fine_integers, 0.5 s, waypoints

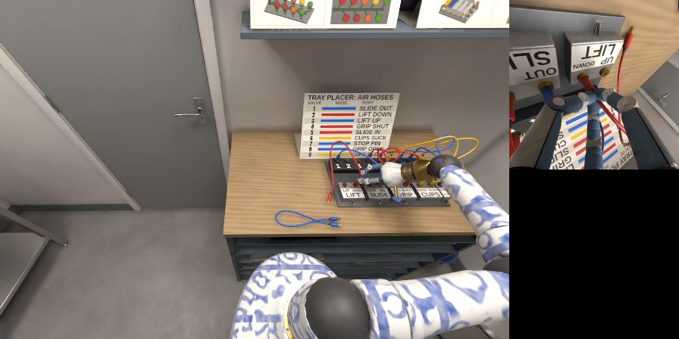R 509 -274 92, 40 53 -75, 26 72 64, 0, tips 0 -5 145, 8 4 149, -9 4 149. Base. Head 0 50. Camera 16 151 736, 64 0 -77, 0 -100 0
50924,-27360,9161,5577,26303,9200,0,0,-515,14461,800,421,14912,-891,388,14908,0,0,0,2,8728

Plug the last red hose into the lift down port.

50902,-27422,9336,5590,26356,9183,2850,0,-2108,14620,1907,1130,14664,-2044,1236,14644,7,8,0,0,8728
